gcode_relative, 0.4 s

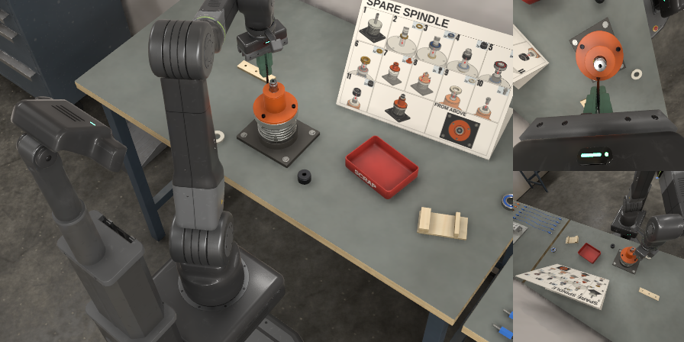R 489 173 194, 0 -1 -100, -93 37 0, 4. Base. Camera -405 -671 1349, 43 45 -78, 64 -77 -9

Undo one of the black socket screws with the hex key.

G91 G1 X-4.3 Y-0.9 Z0.2 A0.2 B0.0 C50.8 S0.2
